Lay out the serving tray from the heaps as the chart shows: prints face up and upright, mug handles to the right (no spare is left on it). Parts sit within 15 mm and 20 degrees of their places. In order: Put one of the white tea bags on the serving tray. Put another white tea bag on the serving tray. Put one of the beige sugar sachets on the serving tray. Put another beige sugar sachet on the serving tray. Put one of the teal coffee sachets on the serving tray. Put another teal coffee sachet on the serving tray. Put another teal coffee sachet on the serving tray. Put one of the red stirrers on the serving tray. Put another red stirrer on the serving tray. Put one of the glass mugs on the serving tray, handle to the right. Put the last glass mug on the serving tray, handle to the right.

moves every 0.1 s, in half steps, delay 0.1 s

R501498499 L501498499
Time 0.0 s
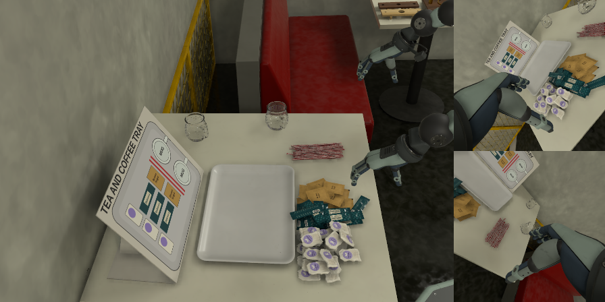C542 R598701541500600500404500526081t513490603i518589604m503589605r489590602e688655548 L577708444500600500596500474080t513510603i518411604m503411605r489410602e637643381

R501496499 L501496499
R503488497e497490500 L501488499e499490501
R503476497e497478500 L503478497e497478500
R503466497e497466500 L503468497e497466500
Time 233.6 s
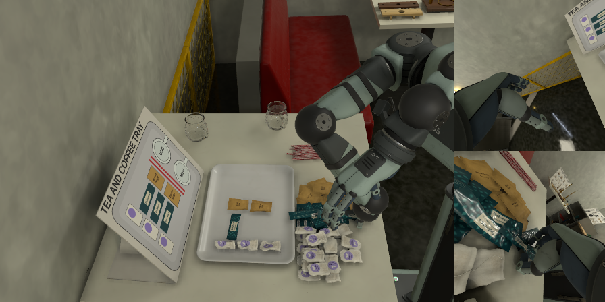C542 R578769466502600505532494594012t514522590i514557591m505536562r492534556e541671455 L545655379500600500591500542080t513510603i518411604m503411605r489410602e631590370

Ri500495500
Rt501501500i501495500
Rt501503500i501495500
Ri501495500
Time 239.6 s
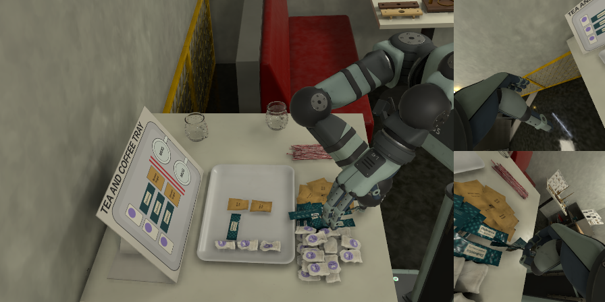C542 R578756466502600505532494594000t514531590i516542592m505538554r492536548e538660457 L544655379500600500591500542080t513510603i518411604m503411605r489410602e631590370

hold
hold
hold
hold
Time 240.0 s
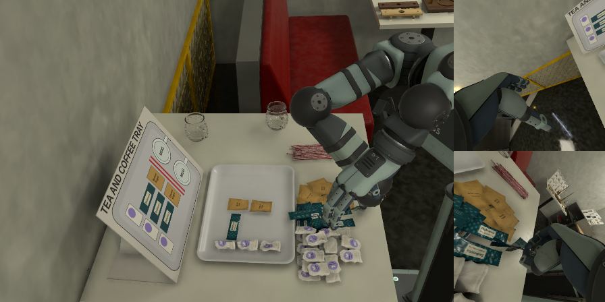C542 R578756466502600505532494594000t514531590i516542592m505538554r492536548e538660457 L544655379500600500591500542080t513510603i518411604m503411605r489410602e631590370

hold
hold
hold
hold
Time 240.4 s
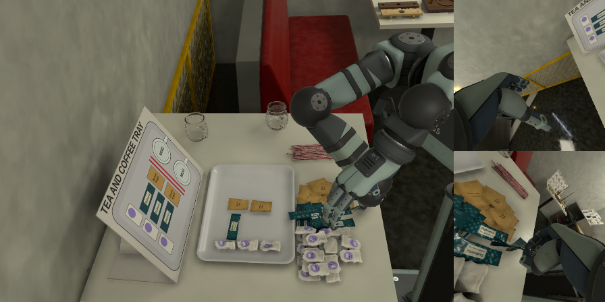C542 R578756466502600505532494594000t514531590i516542592m505538554r492536548e538660457 L544655379500600500591500542080t513510603i518411604m503411605r489410602e631590370

hold
hold
hold
hold
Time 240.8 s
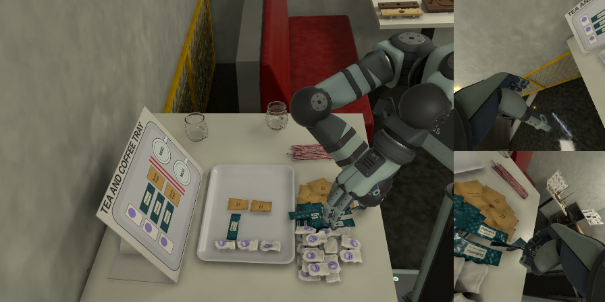C542 R578756466502600505532494594000t514532590i516542592m505538554r492536548e538660457 L544655379500600500591500542080t513510603i518411604m503411605r489410602e631590370

hold
hold
hold
hold
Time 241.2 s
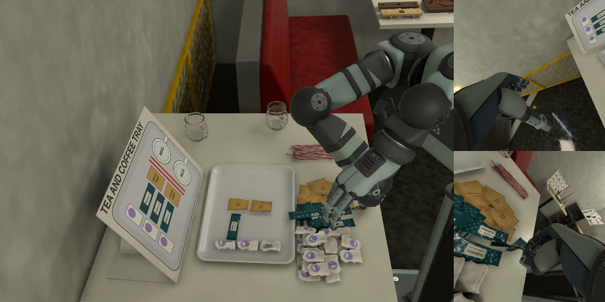C542 R578756466502600505532494594000t514532590i516542592m505538554r492536548e538660457 L544655379500600500591500542080t513510603i518411604m503411605r489410602e631590370

hold
hold
hold
hold
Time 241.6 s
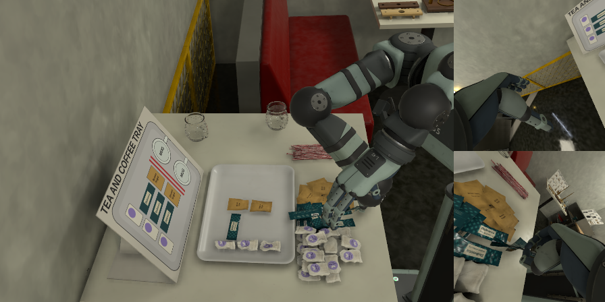C542 R578756466502600505532494594000t514532590i516542592m505538554r492536548e538660457 L544655379500600500591500542080t513510603i518411604m503411605r489410602e631590370

hold
hold
hold
hold
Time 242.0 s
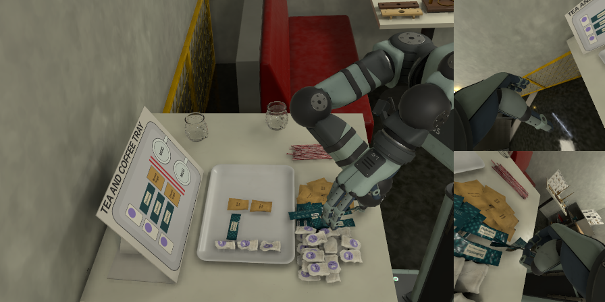C542 R578756466502600505532494594000t514532590i516542592m505538554r492536548e538660457 L544655379500600500591500542080t513510603i518411604m503411605r489410602e631590370

hold
hold
hold
hold
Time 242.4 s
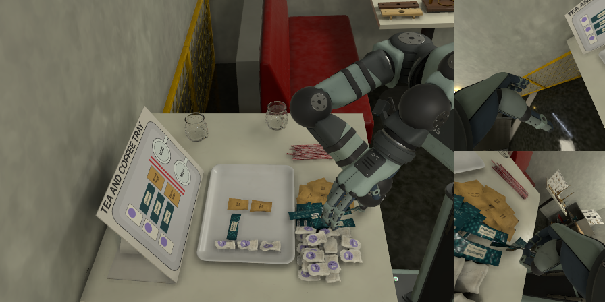C542 R578756466502600505532494594000t514532590i516542592m505538554r492536548e538660457 L544655379500600500591500542080t513510603i518411604m503411605r489410602e631590370

hold
hold
hold
hold
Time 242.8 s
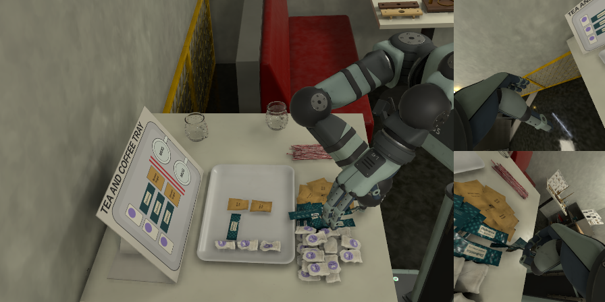C542 R578756466502600505532494594000t514532590i516542592m505538554r492536548e538660457 L544655379500600500591500542080t513510603i518411604m503411605r489410602e631590370

hold
hold
hold
hold
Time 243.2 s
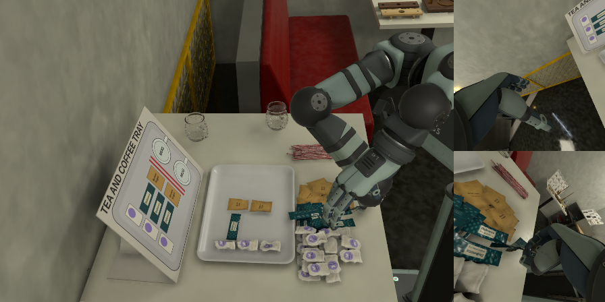C542 R578756466502600505532494594000t514532590i516542592m505538554r492536548e538660457 L544655379500600500591500542080t513510603i518411604m503411605r489410602e631590370

hold
hold
hold
hold
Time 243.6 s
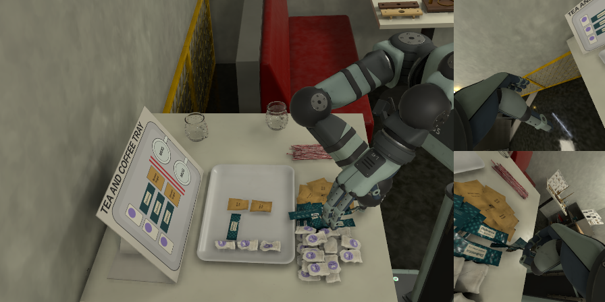C542 R578756466502600505532494594000t514532590i516542592m505538554r492536548e538660457 L544655379500600500591500542080t513510603i518411604m503411605r489410602e631590370

hold
hold
hold
hold
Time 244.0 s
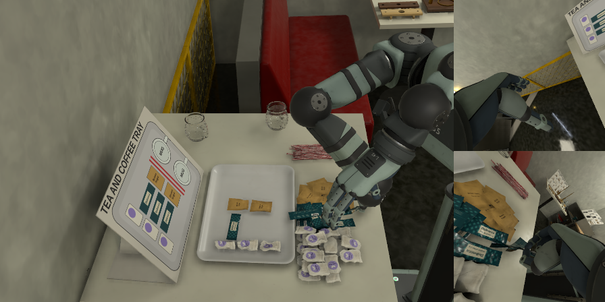C542 R578756466502600505532494594000t514532590i516542592m505538554r492536548e538660457 L544655379500600500591500542080t513510603i518411604m503411605r489410602e631590370

hold
hold
hold
hold
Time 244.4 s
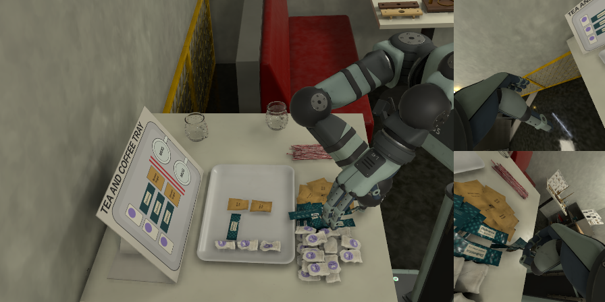C542 R578756466502600505532494594000t514532590i516542592m505538554r492536548e538660457 L544655379500600500591500542080t513510603i518411604m503411605r489410602e631590370

hold
hold
hold
hold
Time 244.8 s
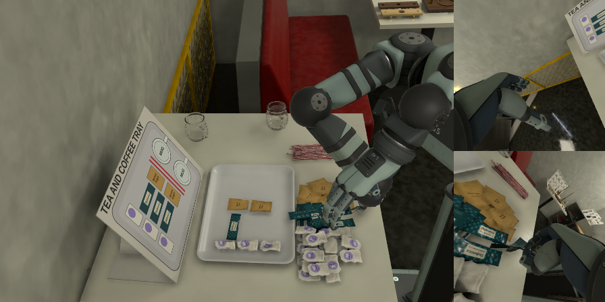C542 R578756466502600505532494594000t514532590i516542592m505538554r492536548e538660457 L544655379500600500591500542080t513510603i518411604m503411605r489410602e631590370

hold
hold
hold
hold
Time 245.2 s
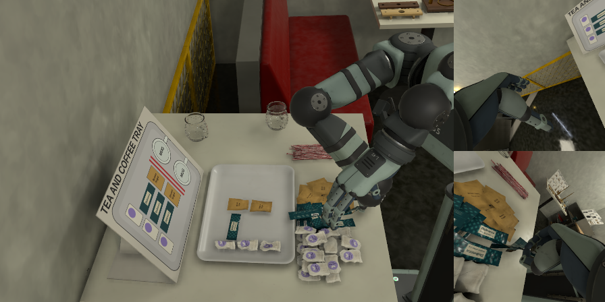C542 R578756466502600505532494594000t514532590i516542592m505538554r492536548e538660457 L544655379500600500591500542080t513510603i518411604m503411605r489410602e631590370

hold
hold
hold
hold
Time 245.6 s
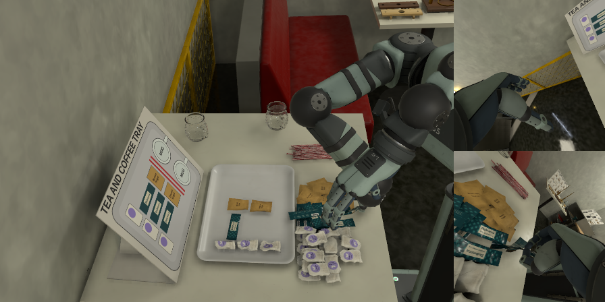C542 R578756466502600505532494594000t514532590i516542592m505538554r492536548e538660457 L544655379500600500591500542080t513510603i518411604m503411605r489410602e631590370

hold
hold
hold
hold
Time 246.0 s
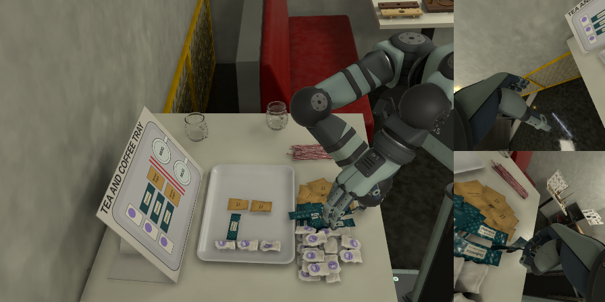C542 R578756466502600505532494594000t514532590i516542592m505538554r492536548e538660457 L544655379500600500591500542080t513510603i518411604m503411605r489410602e631590370

hold
hold
hold
hold
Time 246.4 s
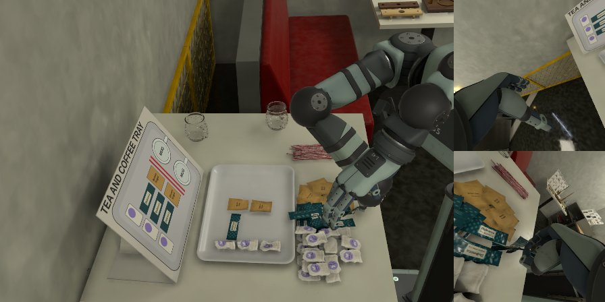C542 R578756466502600505532494594000t514532590i516542592m505538554r492536548e538660457 L544655379500600500591500542080t513510603i518411604m503411605r489410602e631590370

hold
hold
hold
hold
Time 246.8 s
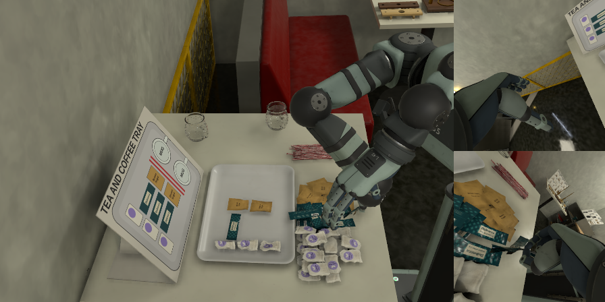C542 R578756466502600505532494594000t514532590i516542592m505538554r492536548e538660457 L544655379500600500591500542080t513510603i518411604m503411605r489410602e631590370

hold
R501500501
R504502502496488501500
R507506502492474500500
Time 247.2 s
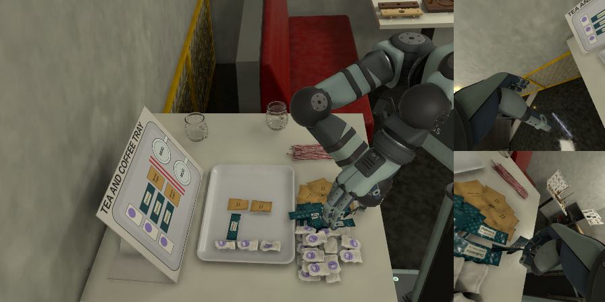C542 R578756465502600505532495595000t514532590i516542592m505538554r492536548e538660457 L544655379500600500591500542080t513510603i518411604m503411605r489410602e631590370

R508508500489466500500e516504479
R508508500489464500500e518508478
R508508500489464500500
R508508500489464500500
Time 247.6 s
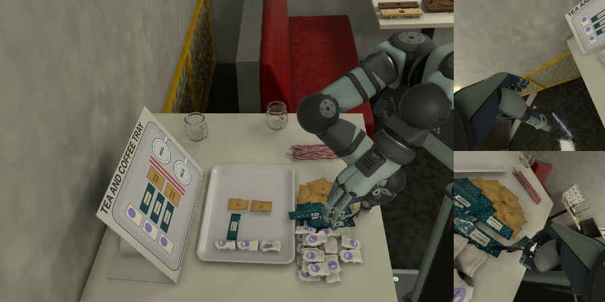C542 R580757465502600497506503600000t515532590i516542592m505538554r492536548e541661452 L545655379500600500591500542080t513510603i518411604m503411605r489410602e631590370

R507508502489464500500
R507508502489464500500
R507508502487464498500
R506510503487466498500
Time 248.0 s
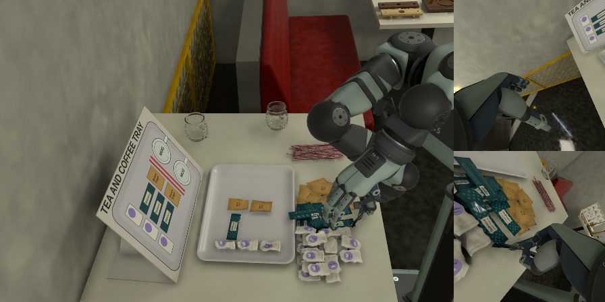C542 R581759465504599490479511597000t515532591i516542592m505538554r492536548e546663446 L545655379500600500591500542080t513510603i518411604m503411605r489410602e631590370

R504512502490474501500e513520490
R506516500493482501500e507530499
R506522500497490500500e500532506
R503526503e498534510
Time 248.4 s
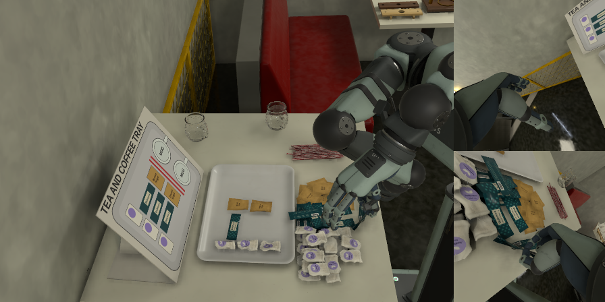C542 R582763464507598484462517591000t515532591i516542592m505538554r492536548e549667444 L545655379500600500591500542080t513510603i518411604m503411605r489410602e631590370

R500526503
R501524501
hold
R503504503
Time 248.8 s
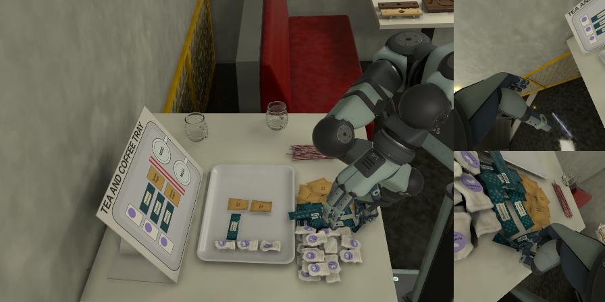C542 R582768464507599484462517591000t515532591i516542592m505538554r492536548e549673445 L544655379500600500591500542080t513510603i518411604m503411605r489410602e631590370

hold
hold
hold
hold
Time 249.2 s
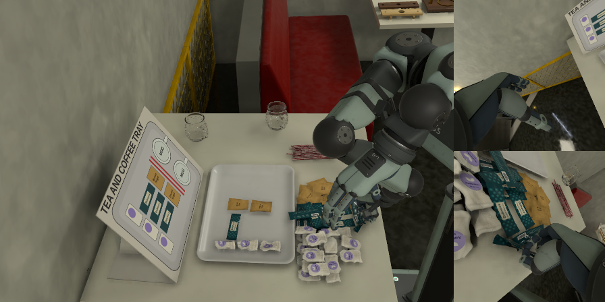C542 R582768464507599484462517591000t515532591i516542592m505538554r492536548e549673445 L545655379500600500591500542080t513510603i518411604m503411605r489410602e631590370

Rt500503498i501498497m500500501r500500501
Rt499497499i499506499m500501503r500499503
Rt499491501i498514500m500499506r500498506
Rt499489501i497515501m500500505r500498506
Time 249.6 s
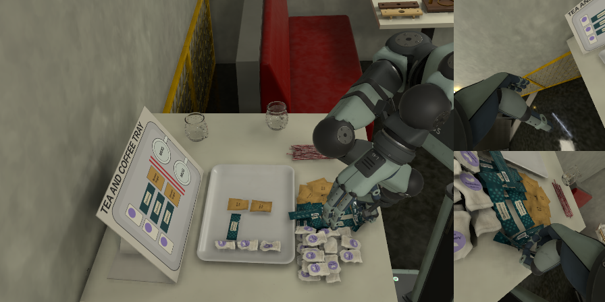C542 R582768464507599484462517591000t515531590i516544591m505538556r492535550e549673445 L545655379500600500591500542080t513510603i518411604m503411605r489410602e631590370

Ri498512501
Rt500496500i499505500m500500502r500500502
Rm500499503
hold
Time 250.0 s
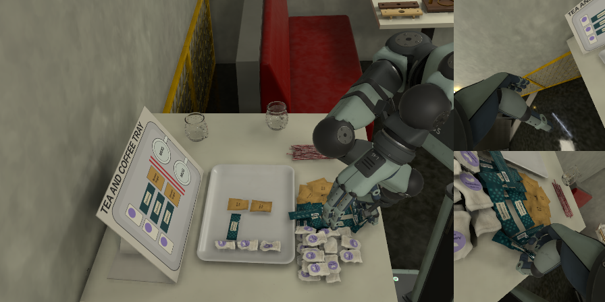C542 R582768464507599484462517591014t514521591i514558592m505537560r492533555e549673445 L545655379500600500591500542080t513510603i518411604m503411605r489410602e631590370

R501492501
R501482501
R497474503
R493470504
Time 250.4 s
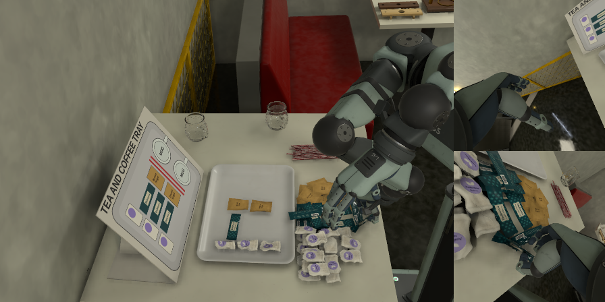C542 R582766464507599484462517591013t514521591i514558592m505536563r492534555e549672445 L545655379500600500591500542080t513510603i518411604m503411605r489410602e631590370

R489470505
R489474505
R493482504
R496490504
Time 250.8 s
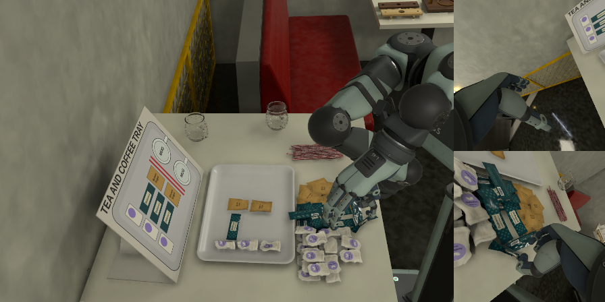C542 R580760465507599484462517591013t514521591i514558592m505536563r492534555e547666446 L544655379500600500591500542080t513510603i518411604m503411605r489410602e631590370

R499496501
hold
hold
hold
